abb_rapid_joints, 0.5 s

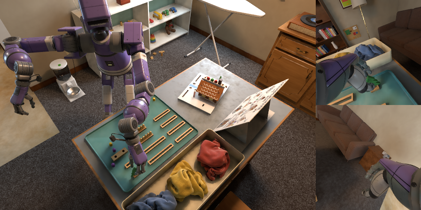R joints 140 86 -105 127 -119 79 -112, 458 -367 1002, 0 0 -100, 90 -43 0, 34, tips 15 22 125, 24 71 126, 6 71 125, -10 40 66. L joints 88 13 -30 55 8 -73 62, 753 208 899, 20 -18 -96, -76 -65 -3, 28, tips 15 -25 125, 23 -68 126, 7 -68 125, -10 -40 66. Torso joints 398. Base. Camera 1143 317 1816, -65 1 -76, 1 100 -1
T_ROB_R: MoveAbsJ [140.4,86.1,-104.9,126.8,-118.7,79.4,-112.1], vmax, fine, tool0;
T_ROB_R: g_MoveTo 33.5;
T_ROB_R: Set_thumb [15.2,22.2,124.9];
T_ROB_R: Set_index [23.7,70.6,125.9];
T_ROB_R: Set_middle [6.1,70.9,125.5];
T_ROB_R: Set_ring [-9.8,40.3,66.2];
T_ROB_L: MoveAbsJ [88.0,13.0,-29.7,54.5,8.0,-72.8,61.9], vmax, fine, tool0;
T_ROB_L: g_MoveTo 27.8;
T_ROB_L: Set_thumb [15.0,-25.3,124.7];
T_ROB_L: Set_index [23.3,-68.4,125.9];
T_ROB_L: Set_middle [6.8,-67.7,124.9];
T_ROB_L: Set_ring [-9.8,-40.0,65.7];
Set_torso [398.4];
Set_base [0.0,0.0,0.0];

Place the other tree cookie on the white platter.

T_ROB_R: g_MoveTo 33.7;
T_ROB_R: Set_thumb [15.3,22.2,124.9];
T_ROB_R: Set_index [23.7,70.7,125.9];
T_ROB_R: Set_middle [6.0,70.8,125.5];
T_ROB_R: Set_ring [-9.8,40.3,65.5];
T_ROB_L: MoveAbsJ [87.7,13.0,-29.7,54.2,7.9,-72.2,62.0], vmax, fine, tool0;
T_ROB_L: g_MoveTo 23.5;
T_ROB_L: Set_thumb [15.0,-29.3,124.7];
T_ROB_L: Set_index [23.3,-64.4,125.9];
T_ROB_L: Set_middle [5.8,-65.7,125.9];
T_ROB_L: Set_ring [-9.8,-40.3,65.4];
Set_base [-0.1,0.1,0.0];
